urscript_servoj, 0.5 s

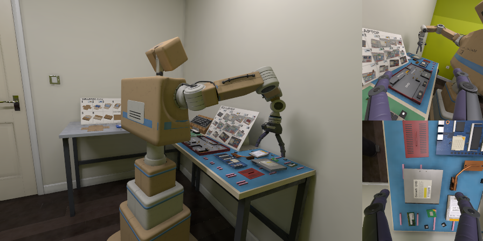R joints 117 39 -135 70 -73 30 42, 437 -440 99, -8 2 -100, 27 96 -1, 126, tips 0 -79 144, 0 78 144. L joints 41 65 -24 81 -81 62 129, 369 295 236, 5 -100 -7, -95 -7 30, 126, tips 0 75 146, 0 -74 147. Torso joints 455. Base. Camera -472 -776 400, 64 75 -19, 77 -64 4
servoj([2.0343, 0.6838, -2.3649, 1.2218, -1.2692, 0.5319, 0.7338]) # right
rq_move(0) # right
set_thumb([0.000, -0.079, 0.144]) # right
set_index([0.000, 0.078, 0.144]) # right
servoj([0.7185, 1.1264, -0.4247, 1.4180, -1.4195, 1.0830, 2.2471]) # left
rq_move(0) # left
set_thumb([0.000, 0.075, 0.146]) # left
set_index([0.000, -0.074, 0.147]) # left
set_torso([0.455])
set_base([0.000, 0.000, 0.0000])

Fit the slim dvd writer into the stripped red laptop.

servoj([1.9299, 0.6448, -2.3663, 1.1236, -1.2041, 0.5337, 0.7192]) # right
servoj([0.7173, 1.1269, -0.4240, 1.4188, -1.4195, 1.0840, 2.2467]) # left
